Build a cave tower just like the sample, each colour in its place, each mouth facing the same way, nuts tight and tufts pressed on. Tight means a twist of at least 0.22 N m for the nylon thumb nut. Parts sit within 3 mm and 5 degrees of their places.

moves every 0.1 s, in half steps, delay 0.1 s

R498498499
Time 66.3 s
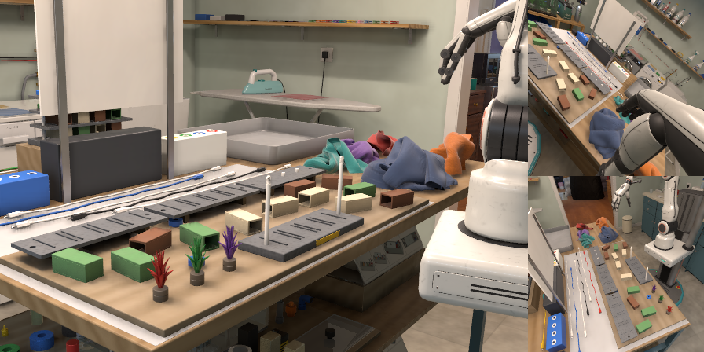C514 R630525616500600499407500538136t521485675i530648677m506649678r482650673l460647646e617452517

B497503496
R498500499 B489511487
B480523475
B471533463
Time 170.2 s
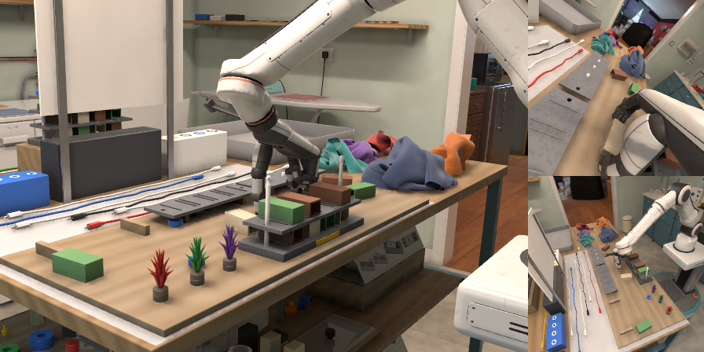C514 R511589558500600500573500569089t521511676i534621678m509622677r486557594l470555585e569472490

Rt500513500i500488500m500488500
Rt500512500i500489500m500488500
Rt500501500i500499500m500500501r500500499
Rt501504500i499499500m500501500r500500497l500501497
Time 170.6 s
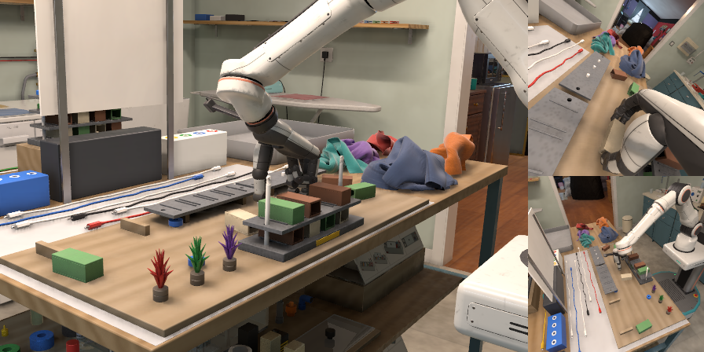C514 R511589558500600500573500568069t521521677i534611678m509611678r486557594l470555585e569472490

Rt501510499i499497499m500499499r500500496l501500496
Rm500497499r500500496l501501496
Rt501512499i500491499m500493499r500500496l501501496
R503490500r500500496l501501496
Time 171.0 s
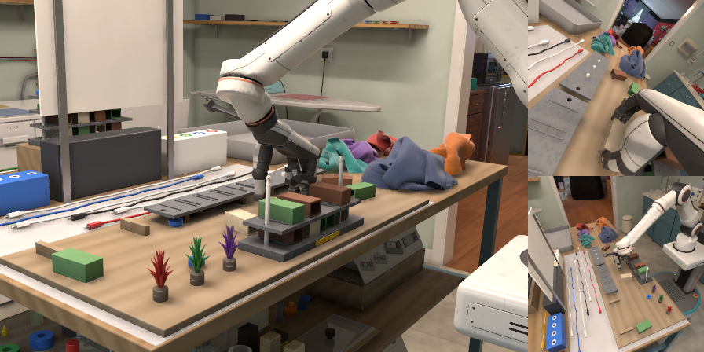C514 R511589558500600500573500568067t521524676i534612678m509612678r486557588l470557580e569473490

R503480500t500510499r500501496l500501497
R502468501r500501496l500501497
R502464501r500501496l500501497
R503474500
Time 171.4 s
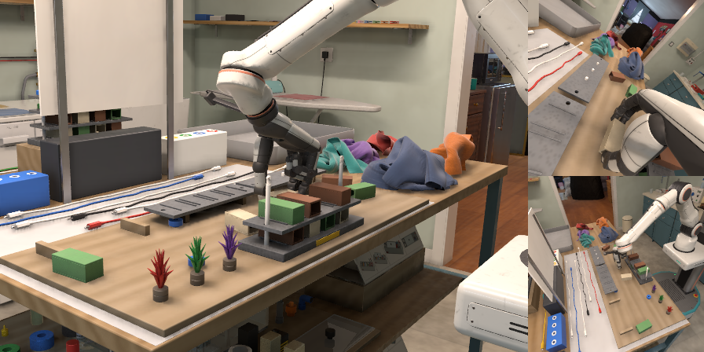C514 R511584558500600500573500568066t521524676i534611678m509611678r486558583l470558575e571471489

Rt501511499r499501497l500501497
hold
hold
R505490494500492500500r500502499
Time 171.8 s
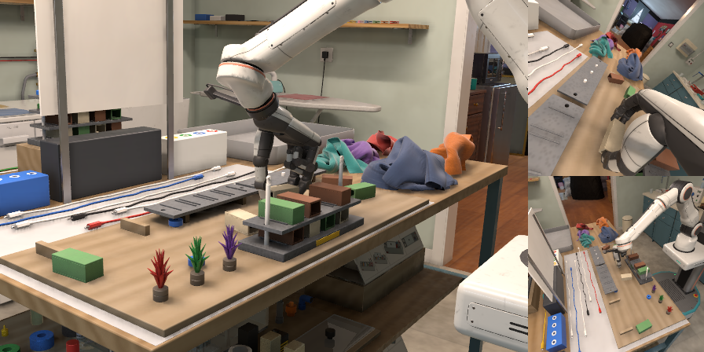C514 R511583558500600500573500568066t521524676i534611678m509611678r486559580l469559573e571470489

R507480488500482500500
R509470482500472500500
R512468477500466500500
R513468475500464500500
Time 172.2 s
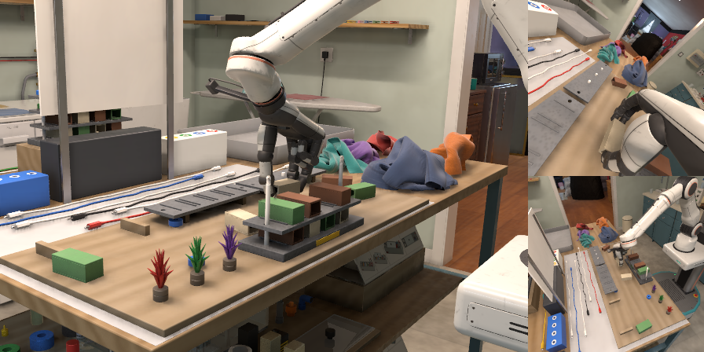C514 R513578554500600500558500582066t521524676i534611678m509611678r486560580l469559572e579464484

R512470477500464500500
R512470477500464500500
R514470478500464500500
R515470476500464500500
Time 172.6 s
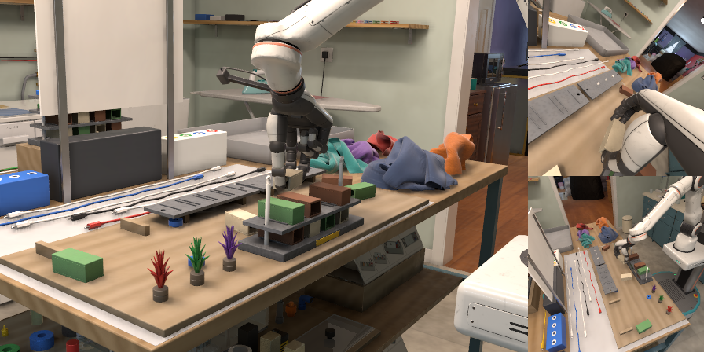C514 R515572549500600500532500595066t521524676i534611678m509611678r486560580l469559572e591457477

R515470476500464500500
R512472477499464502500
R512474477499464502500
R515482476500464500500
